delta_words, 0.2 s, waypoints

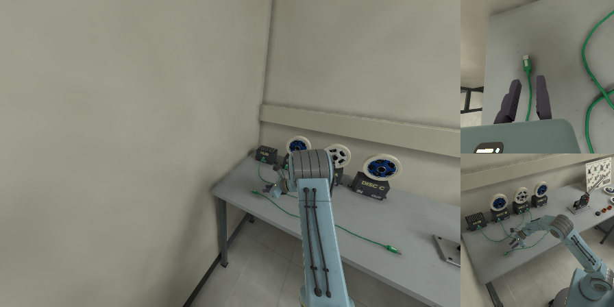R 199 571 635, -69 55 48, 57 0 82, 27. Base. Camera 624, 0 50 87, 100 0 0

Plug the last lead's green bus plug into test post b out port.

R left 24 down 12 away 9 B500500500
